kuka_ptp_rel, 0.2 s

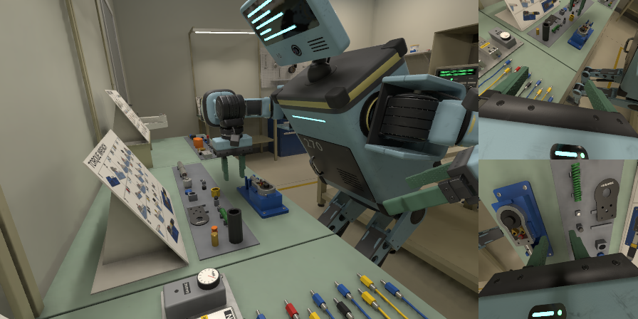R joints 124 18 -85 110 -86 97 1, 420 -31 107, -1 -5 -100, 100 1 -1, 41. L joints 135 127 -88 128 140 -78 -64, 274 405 195, 34 -75 -58, -91 -41 0, 110. Torso joints 329. Base. Camera 631 651 368, -31 -91 -28, -94 34 -6

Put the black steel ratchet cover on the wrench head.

R: PTP_REL {A1 -0.21, A2 -1.10, A3 -0.81, A4 -6.61, A5 -1.18, A6 0.49, A7 -5.94}
R: GRIP(47.3)
